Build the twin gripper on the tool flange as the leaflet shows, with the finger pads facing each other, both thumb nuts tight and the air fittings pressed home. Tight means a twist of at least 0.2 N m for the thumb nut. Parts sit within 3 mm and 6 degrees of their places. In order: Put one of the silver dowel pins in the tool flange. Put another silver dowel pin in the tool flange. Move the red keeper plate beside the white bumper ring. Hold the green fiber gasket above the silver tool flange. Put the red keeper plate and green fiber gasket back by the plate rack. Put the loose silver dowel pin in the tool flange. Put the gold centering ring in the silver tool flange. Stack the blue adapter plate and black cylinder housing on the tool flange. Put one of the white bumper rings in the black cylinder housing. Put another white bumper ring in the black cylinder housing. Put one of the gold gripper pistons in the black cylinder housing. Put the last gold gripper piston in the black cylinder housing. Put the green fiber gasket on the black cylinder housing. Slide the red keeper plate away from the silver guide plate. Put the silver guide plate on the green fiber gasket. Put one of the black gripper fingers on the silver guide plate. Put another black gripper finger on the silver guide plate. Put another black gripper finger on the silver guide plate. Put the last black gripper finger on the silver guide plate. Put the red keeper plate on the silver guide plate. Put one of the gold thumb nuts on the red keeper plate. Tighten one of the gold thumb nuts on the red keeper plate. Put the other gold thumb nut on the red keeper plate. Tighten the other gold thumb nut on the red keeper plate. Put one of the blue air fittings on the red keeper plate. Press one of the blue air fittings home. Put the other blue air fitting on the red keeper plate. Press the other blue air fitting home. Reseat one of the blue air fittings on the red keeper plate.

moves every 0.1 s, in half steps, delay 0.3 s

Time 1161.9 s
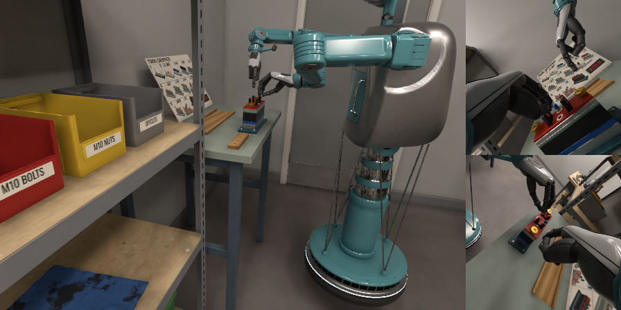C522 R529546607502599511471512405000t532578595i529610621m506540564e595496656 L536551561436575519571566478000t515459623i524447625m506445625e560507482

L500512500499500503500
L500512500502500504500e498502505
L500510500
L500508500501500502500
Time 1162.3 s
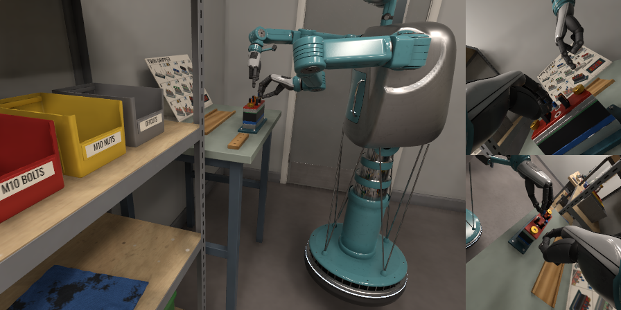C522 R529546607502599511471512405000t532578595i529610621m506540564e595496656 L536553561435573520570568478000t515459623i524447625m506445625e560509482

L500510500499500503500
L502510499502500504500
L501508497
L499506498501500502500
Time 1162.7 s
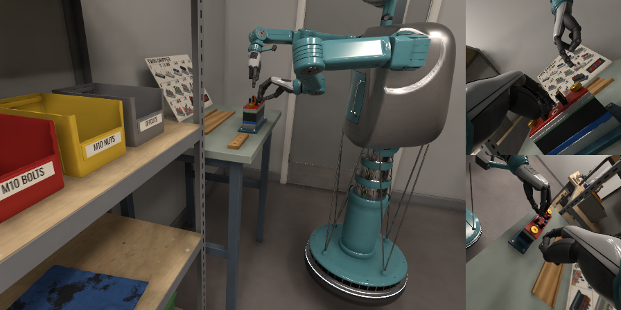C522 R529546607502599511471512405000t532578595i529610621m506540564e595496656 L536556561433572520568570479000t515459623i524447625m506445625e560510483

hold
hold
hold
L501502502
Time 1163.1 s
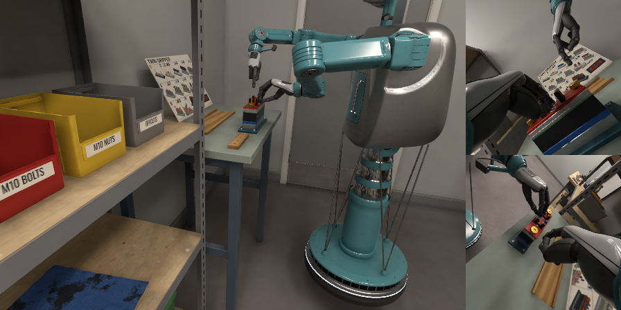C522 R529546607502599511471512405000t532578595i529610621m506540564e595496656 L536557560432570521567571479000t515459623i524447625m506445625e560512483

hold
L500502500
L500502500
L499504498
hold
